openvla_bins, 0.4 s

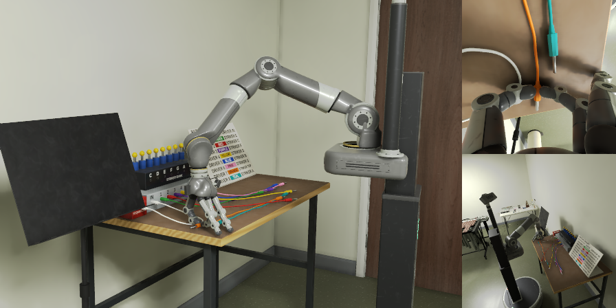R -103 251 1843, 4 99 11, 72 5 -70, 5, tips 0 -18 157, 30 110 169, 0 10 159, -30 115 165. Base. Camera 545, 1 -99 -16

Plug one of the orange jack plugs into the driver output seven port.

129 94 122 112 130 112 0 128 128 128 128 122 131 128 127 128 128 121 133 128 128 128
